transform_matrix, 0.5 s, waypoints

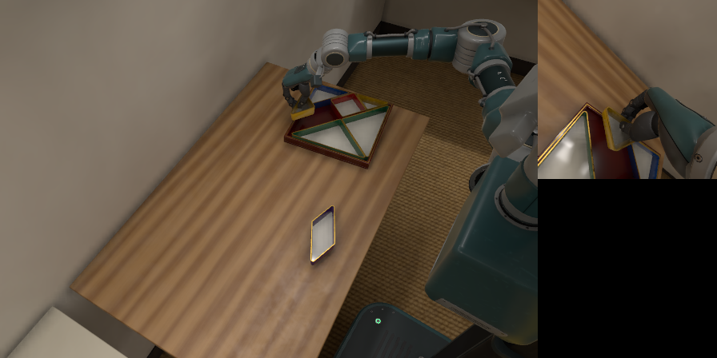R 608 -311 81, -7 -2 -100, 97 23 -7, 0, tips 15 39 124, 23 52 125, 7 51 125, -10 42 56, -22 41 51. Camera 167 436 908, 35 -47 -81, -83 -56 -3
matrix: -0.226 0.972 -0.070 0.608 0.974 0.225 -0.019 -0.311 -0.003 -0.073 -0.997 0.081; gripper: 0.000; thumb: 0.015 0.039 0.124; index: 0.023 0.052 0.125; middle: 0.007 0.051 0.125; ring: -0.010 0.042 0.056; little: -0.022 0.041 0.051

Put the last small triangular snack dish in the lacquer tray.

matrix: -0.219 0.973 -0.072 0.561 0.976 0.218 -0.017 -0.356 -0.001 -0.074 -0.997 0.077; thumb: 0.017 0.059 0.115; index: 0.021 0.042 0.121; middle: 0.005 0.042 0.119; ring: -0.011 0.042 0.056; little: -0.021 0.041 0.052
